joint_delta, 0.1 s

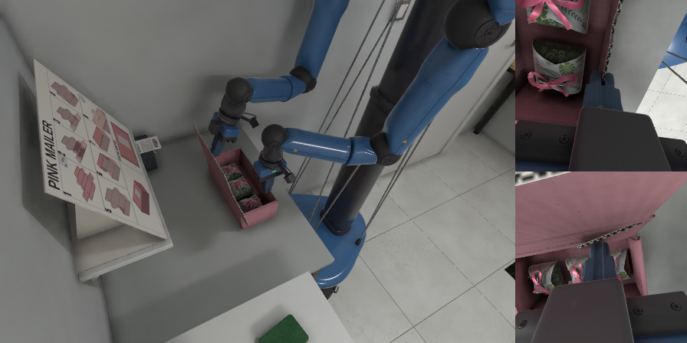R joints -18 7 105 -6 -92 17, 525 -92 169, 34 0 -94, 1 -100 0, 0. L joints -29 1 97 0 -98 -60, 398 42 77, 0 0 -100, -100 -2 0, 3. Torso joints 789. Base. Camera 772 572 875, -35 -56 -75, -89 45 8

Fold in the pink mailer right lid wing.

R503477531501492496501 L500500499502501493497 B500500500
